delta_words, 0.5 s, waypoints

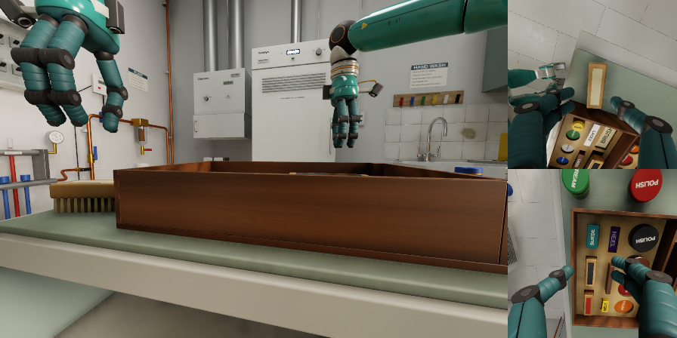R 212 -27 477, 0 100 1, -16 1 -99, 54, tips 0 -36 146, 12 35 147, -12 35 147. L -201 -44 244, 0 100 0, -7 0 100, 52, tips 0 35 146, 12 -34 147, -12 -34 147. Base. Camera 944, 0 9 100, 100 0 0

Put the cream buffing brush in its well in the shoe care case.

R right 132 down 15 tipnear 1 ccw 7 open 1t500500500i500501500m500500500 L right 0t500500500i500500500m500500500 B500500500
